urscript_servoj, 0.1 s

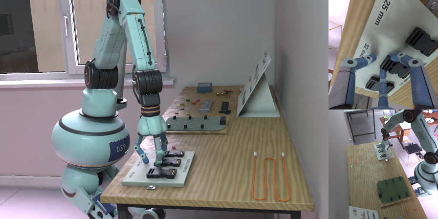R joints 37 27 106 12 38 -64, 364 -286 30, 1 1 -100, 95 31 2, 40, tips 0 -27 147, 25 14 147, -25 14 147. Torso joints 184. Base. Camera 989 -1335 482, -47 85 -23, 88 47 -5
servoj([0.6426, 0.4727, 1.8557, 0.2081, 0.6664, -1.1110])
rq_move(183)
set_thumb([0.000, -0.027, 0.147])
set_index([0.025, 0.014, 0.147])
set_middle([-0.025, 0.014, 0.147])
set_torso([0.184])
set_base([0.000, 0.000, 0.0000])

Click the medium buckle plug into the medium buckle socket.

servoj([0.6363, 0.4738, 1.8505, 0.2064, 0.6690, -1.1027])
rq_move(210)
set_index([-0.007, 0.009, 0.132])
set_middle([0.007, 0.010, 0.133])
